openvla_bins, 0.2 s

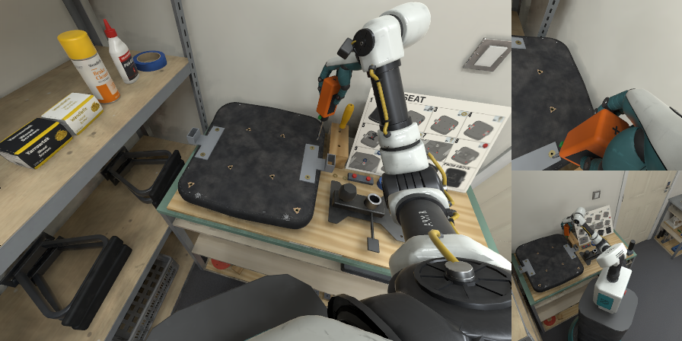R 212 -213 613, -1 63 78, -42 -71 57, 36, tips 14 21 124, 24 71 125, 7 72 126, -10 44 56, -22 42 51. Base. Head -20 50. Camera 677, 0 -63 -78

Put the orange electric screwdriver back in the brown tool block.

129 127 128 128 130 130 55 128 128 128 128 128 128 128 128 128 128 128 128 128 128 128 128 128 128 128 128
